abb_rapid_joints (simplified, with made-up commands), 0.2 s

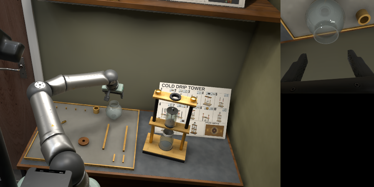R joints -37 79 -83 93 104 63 125, 709 -87 969, 50 -6 -87, 12 99 0, 76. Torso joints 587. Base. Camera -553 -210 1910, 81 -2 -59, 4 -100 8
MoveAbsJ [-37.2,79.3,-82.8,93.2,104.1,63.3,125.0], v10, fine, tool0;
g_MoveTo 76.3;
Set_torso [587.2];
Set_base [0.0,0.0,0.0];

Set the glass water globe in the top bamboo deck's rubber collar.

MoveAbsJ [-37.0,80.7,-81.4,93.3,105.9,62.2,124.1], v100, fine, tool0;
Set_torso [588.7];
Set_base [0.0,0.1,0.0];
